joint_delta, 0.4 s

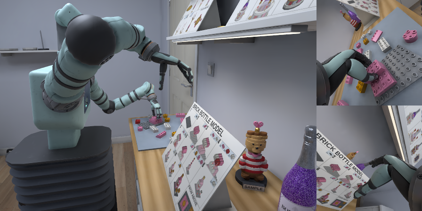R joints 121 87 -81 135 -148 123 -141, 413 -265 383, 16 -27 -95, 93 -27 24, 81, tips 13 -10 103, 18 89 104, 3 89 105. L joints 21 35 9 99 105 -115 -13, 459 314 58, 3 -1 -100, -44 90 -2, 23, tips 13 -21 105, 18 -56 106, 3 -56 106. Torso joints 274. Base. Camera 228 -883 504, 19 94 -29, 98 -20 -2

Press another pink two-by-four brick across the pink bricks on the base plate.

R500499500500500500500500t500500500 L497496501497494503493496t500498500i500501500m500501500
